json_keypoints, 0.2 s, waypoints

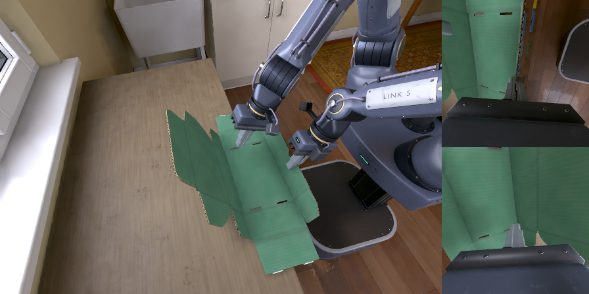R 551 -44 93, 38 0 -93, 93 -2 38, 0. L 423 46 54, 37 0 -93, -93 0 -37, 2. Base. Camera 673 332 612, -10 -58 -81, -97 24 -5
{"right": {"points": [505.8, -43.9, 204.4, 541.9, -43.5, 89.5, 560.4, -43.8, 97.1]}, "left": {"points": [378.2, 45.8, 165.5, 412.2, 46.0, 49.9, 433.0, 46.1, 58.2]}, "base": [0.0, 0.0, 0.000]}

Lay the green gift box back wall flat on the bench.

{"right": {"points": [525.5, -33.4, 187.8, 561.1, -33.2, 72.8, 579.7, -33.8, 80.2]}, "left": {"points": [378.1, 46.4, 165.4, 413.2, 46.2, 50.2, 432.0, 46.3, 57.7]}, "base": [-0.6, 0.0, 0.000]}
